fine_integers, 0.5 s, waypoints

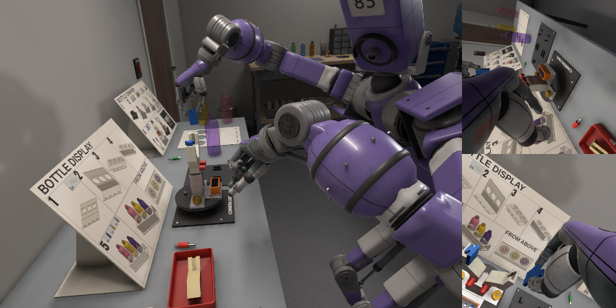R 604 -77 1137, -1 1 -100, 100 -2 -1, 8, tips 15 32 124, 16 66 125, 7 45 63, -10 43 56. L 507 189 1037, 67 7 -74, -1 100 9, 11, tips 15 -28 124, 15 -66 125, 6 -44 74, -10 -40 66. Base. Camera 504 721 1354, 0 -91 -41, -100 3 -7
60448,-7744,113680,-22378,-21870,-32,780,1491,3228,12409,1563,6557,12539,674,4460,6294,-1007,4317,5569,50713,18914,103687,332,24026,1080,1132,1491,-2849,12400,1525,-6593,12526,644,-4369,7400,-995,-4010,6567,0,0,0

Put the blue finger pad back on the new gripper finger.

61014,-4960,112450,-22389,-21893,-117,0,1791,4828,11909,1763,4757,11939,675,4468,6297,-1003,4236,5618,50698,18893,103691,339,24022,1077,1123,1503,-2866,12430,1515,-6515,12518,637,-4397,7405,-994,-4019,6534,26,-22,-3
